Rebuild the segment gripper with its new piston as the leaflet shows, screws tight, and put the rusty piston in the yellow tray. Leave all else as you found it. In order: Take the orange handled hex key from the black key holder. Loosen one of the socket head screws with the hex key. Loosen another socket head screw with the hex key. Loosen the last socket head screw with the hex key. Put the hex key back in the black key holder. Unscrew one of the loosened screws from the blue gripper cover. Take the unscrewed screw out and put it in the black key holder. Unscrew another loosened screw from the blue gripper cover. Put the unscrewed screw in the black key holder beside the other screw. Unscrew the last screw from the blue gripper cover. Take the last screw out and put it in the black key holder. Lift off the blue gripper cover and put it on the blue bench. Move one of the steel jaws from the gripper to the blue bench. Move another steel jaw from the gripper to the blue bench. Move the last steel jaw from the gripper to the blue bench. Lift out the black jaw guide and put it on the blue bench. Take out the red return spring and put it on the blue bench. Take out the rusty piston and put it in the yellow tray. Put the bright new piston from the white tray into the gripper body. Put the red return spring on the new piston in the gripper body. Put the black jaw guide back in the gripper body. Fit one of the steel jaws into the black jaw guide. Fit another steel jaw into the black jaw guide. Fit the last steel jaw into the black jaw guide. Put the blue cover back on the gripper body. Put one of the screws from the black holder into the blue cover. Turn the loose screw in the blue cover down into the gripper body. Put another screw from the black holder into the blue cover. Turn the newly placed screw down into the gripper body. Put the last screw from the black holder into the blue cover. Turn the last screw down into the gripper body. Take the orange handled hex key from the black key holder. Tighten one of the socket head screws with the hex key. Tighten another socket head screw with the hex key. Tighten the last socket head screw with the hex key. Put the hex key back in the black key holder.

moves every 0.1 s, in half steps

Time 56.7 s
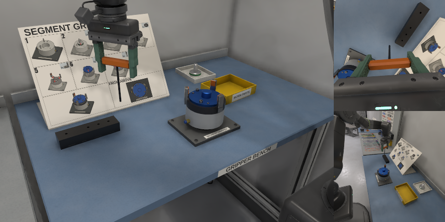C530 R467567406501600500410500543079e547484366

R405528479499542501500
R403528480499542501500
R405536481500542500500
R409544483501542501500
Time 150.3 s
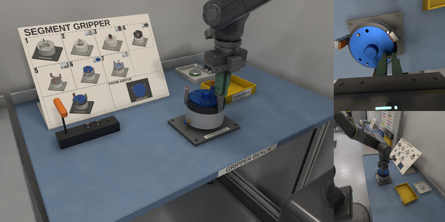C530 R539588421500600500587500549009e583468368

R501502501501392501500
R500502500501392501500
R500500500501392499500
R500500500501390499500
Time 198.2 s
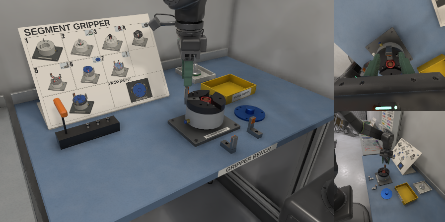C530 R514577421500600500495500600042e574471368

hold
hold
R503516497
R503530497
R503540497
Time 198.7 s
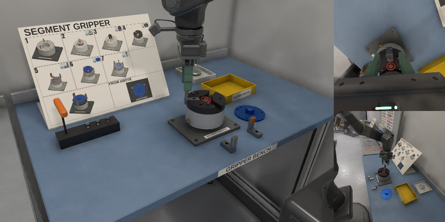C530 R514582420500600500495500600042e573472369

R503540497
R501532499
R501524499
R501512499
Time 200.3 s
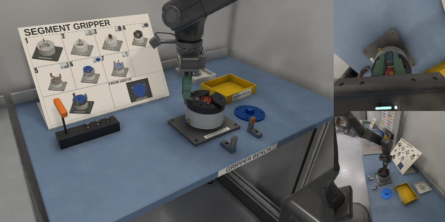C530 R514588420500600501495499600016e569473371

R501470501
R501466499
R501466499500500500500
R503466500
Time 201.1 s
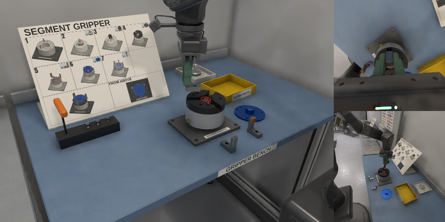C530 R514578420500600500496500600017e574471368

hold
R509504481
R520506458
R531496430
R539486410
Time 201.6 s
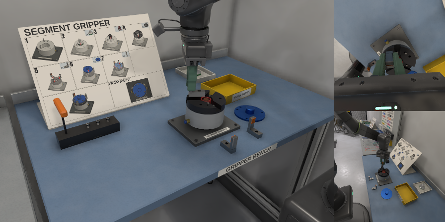C530 R517579415500600501496499600017e578469364

R541492401
R541510404
R535538417
R529562434
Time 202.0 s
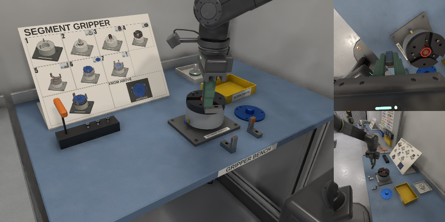C530 R525580394500600501496499600017e589466355

R520584456
R512596473
R507590487
R506576494
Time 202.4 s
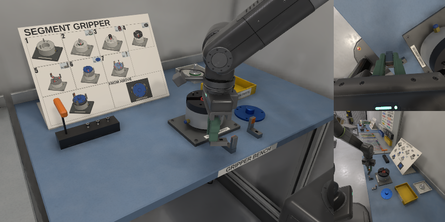C530 R529601385500600500496500600017e577469357

R503552497
R501530499
R501512501
hold
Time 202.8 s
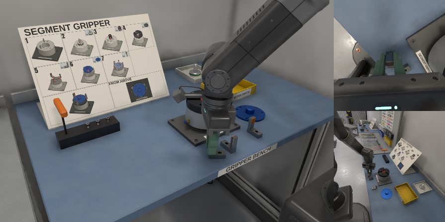C530 R529609385500600500496500600017e570471358

hold
R503502500500500500540
R503502500500500500540
R503502500500500500540
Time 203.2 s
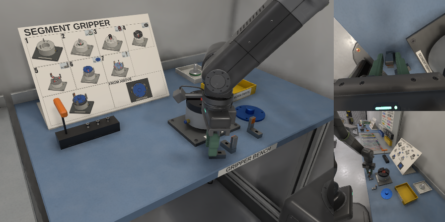C530 R529609385500600500496500600037e569471359

R501502501500500500540
R500498500500500500540
R500498500500500500540
R501498499500500500540
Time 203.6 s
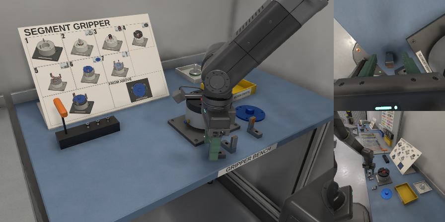C530 R529609385500600500496500600057e569472359

R503500500500500500540
R501500501500500500537
hold
hold
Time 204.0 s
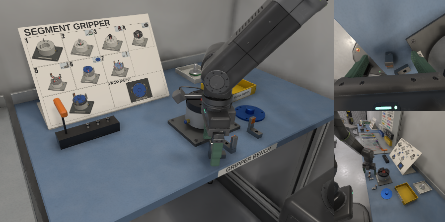C530 R529609385500600500496500600097e569472359

hold
hold
hold
R501494499
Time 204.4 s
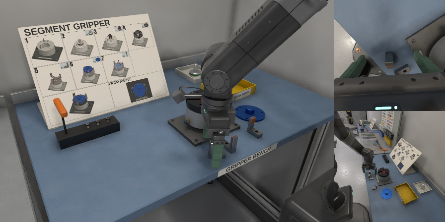C530 R529609385500600500496500600110e569472359

R501472499
R500446500
R500420503
R499402510
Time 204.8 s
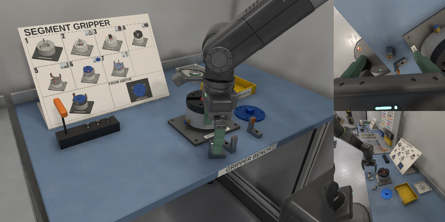C530 R529596386500600500496500600110e579468356

R496400527
R493410545
R486428567
R482446583
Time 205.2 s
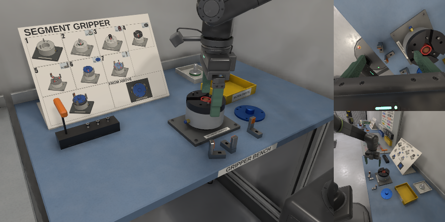C530 R527579394500600500496500600110e590466355

R479468595
R480490600
R484512592
R488528574
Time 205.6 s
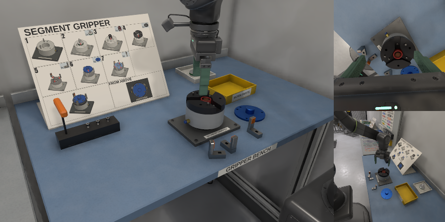C530 R522576414500600499496501600110e581468364

R494536544
R498534517
R501520501
hold
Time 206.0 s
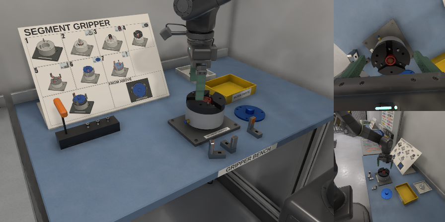C530 R521583420500600500496500600110e576471369

hold
hold
R500518500
R500538500
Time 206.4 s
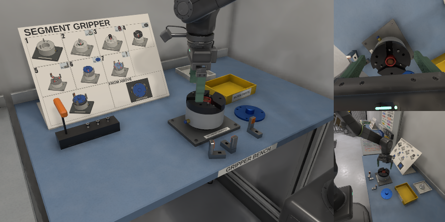C530 R521586420500600500496500600110e575471369

R500552500
R503550500
R510532501
R518512501
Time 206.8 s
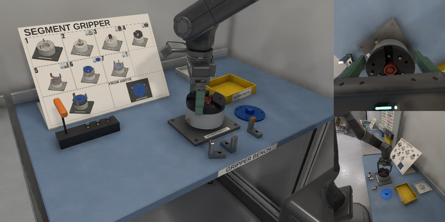C530 R522594421500600500496500600110e570473372

R514500500
hold
hold
R501498499500500500460
R501498499500500500460
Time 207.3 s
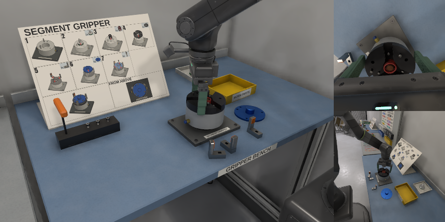C530 R523594421500600500496500600110e571473372

R503498500500500500460
R503498500500500500460
R503496500500500500490
R501486499500500500490
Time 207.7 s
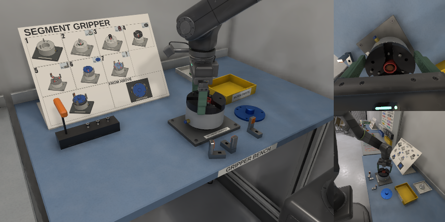C530 R523594421500600500496500600108e571473372

R501474499500500500490
R501468499
R501464499
R501466499
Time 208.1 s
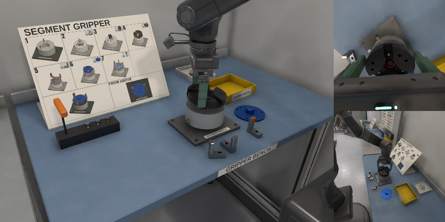C530 R523588421500600500496500600108e574472370

R503470497
R504480498
hold
hold
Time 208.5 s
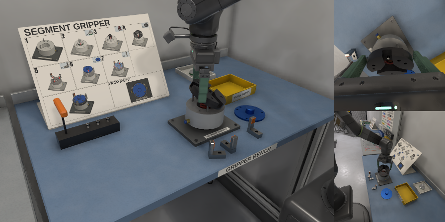C530 R523585421500600500496500600106e576471369

hold
R494486489500500500490
R482476475
R466476451
R454492426496502499460
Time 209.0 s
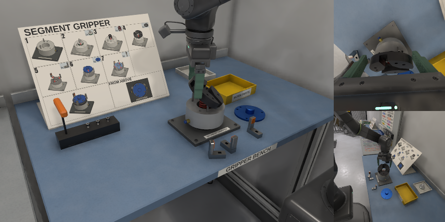C530 R519581418499600503495497600103e577470366

R447514408494504497460
R440524410494504500460
R437530424494502500460
R440540429497500500460
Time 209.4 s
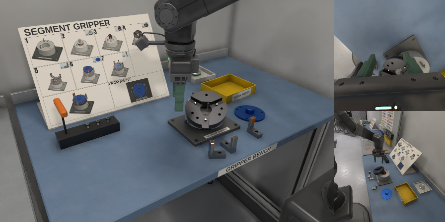C530 R506585400500600501495499600063e570471361

R446552435499500501460
R455562443499500501460
R468574456499502501471
R479582467
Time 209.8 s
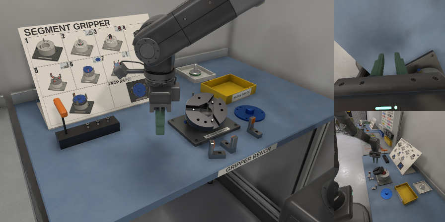C530 R496598388500600501496499600023e558477359

R490576482
R498562493
R503542500
R504524501
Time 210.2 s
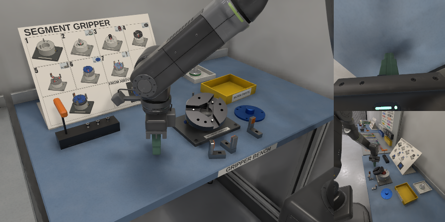C530 R494612386500600500496500600000e548482360

R503510500
hold
hold
R503498500
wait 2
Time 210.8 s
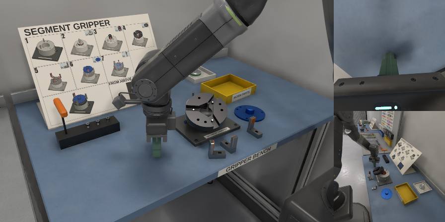C530 R495614386499600500496500600000e547483360

hold
hold
R503498500
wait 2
R507468501506508500540
R511438503510516501540
R516430504514520502540
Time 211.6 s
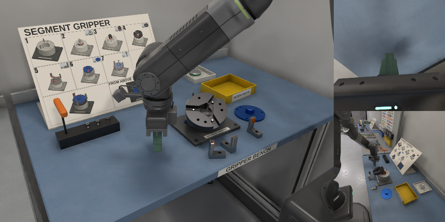C530 R495609386499600503500497600000e552480358

R520438505514522502540
R523444508514524502525
R529448511516524504500
R533454512517526502500
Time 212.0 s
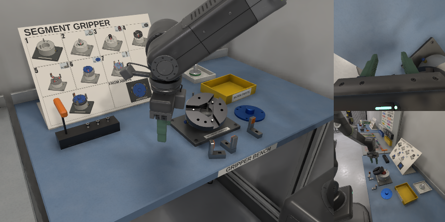C530 R500595388498599515519485597052e563474355

R537460513517526502500
R541466517518526504500
R547472520518526504500
R550480520517528502500
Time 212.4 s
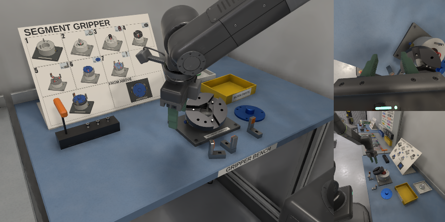C530 R509587391500596528538474589052e573470353

R551488521517528502500
R557494524520528502500
R557498524518528504500
R536498515511518503500
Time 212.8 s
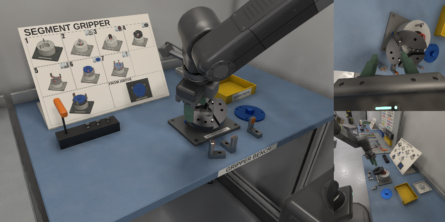C530 R519586395505592539554465576052e579468352

R514500505
hold
hold
R503518506501498501500
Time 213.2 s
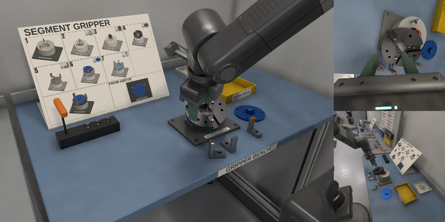C530 R522586396506591542559463572052e579468352

R505538513503498503500
R505540515
R502532516
R503524511
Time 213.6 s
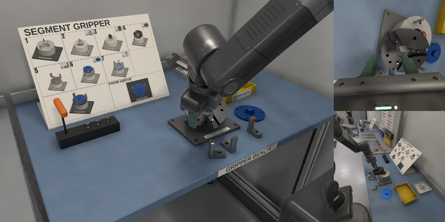C530 R522594399505590543558463572052e573470354

R503520508
R502514507
R500510506
hold
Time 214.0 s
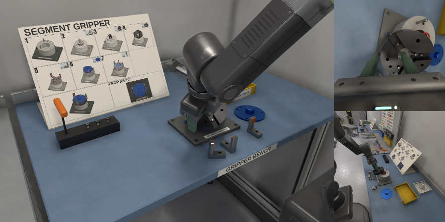C530 R522597401505590543558463572052e570471355

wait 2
R503498500500500500460
R503498500500500500460
R503500500500500500460
R501500501500500500460
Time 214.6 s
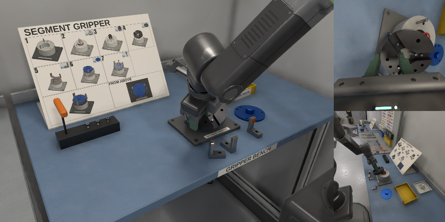C530 R522597401505590543558463572037e570471355

R501500501500500500490
R501500501500500500490
R501500501500500500490
hold
R501496501
R501490501
R503482503
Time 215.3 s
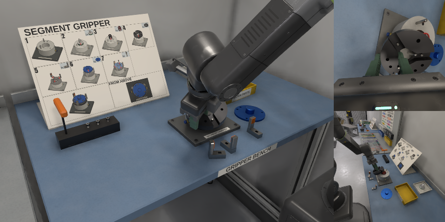C530 R522596401505590542558463572037e570471355

R501474501
R500468500
R500464500
R501470501
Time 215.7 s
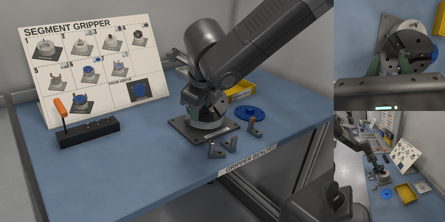C530 R522590401505590542559463572037e575469354

R503484500
hold
hold
hold
R490488496492514506500
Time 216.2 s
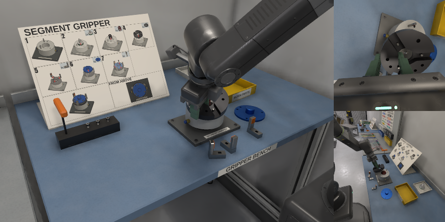C530 R522589401505590542559463572037e576469354

R477478492481528515500
R471474489475540518500
R469474490476546516500
R463476493476552516500
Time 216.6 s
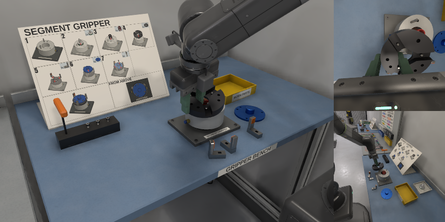C530 R516585399503597526580482557037e578468355

R460478495478558515500
R460480495476564513500
R462486494476566511500
R463492495480568506500
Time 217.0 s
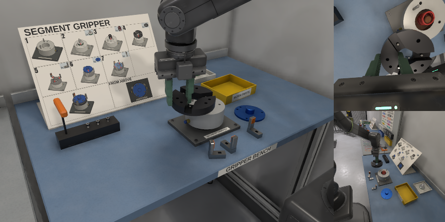C530 R508581398501600509597497522037e574470359

R466496495486570503500
R470504497493570502500
R474510495499570501500
R480520495500568500500
